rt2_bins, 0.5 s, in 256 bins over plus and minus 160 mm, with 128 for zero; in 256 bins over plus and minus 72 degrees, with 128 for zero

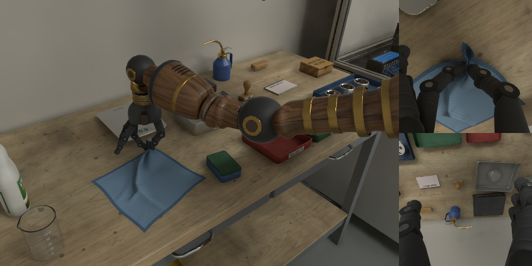R 669 22 1326, 0 0 -100, 0 100 0, 126, tips 0 -75 145, 23 74 147, 0 74 147, -23 74 147. L 700 466 945, 0 0 -100, -52 -86 0, 0, tips 0 11 146, 23 -81 144, 0 -6 147, -23 -87 142. Camera -30 840 1522, 66 -51 -55, -61 -79 1

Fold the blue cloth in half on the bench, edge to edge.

0 128 128 128 128 128 128 0 128 128 128 128 128 128 128 128 128 128 128 128 127 150 148 128 128 164 255 128 128 128 128 129 129 128 128 128 128 132 130
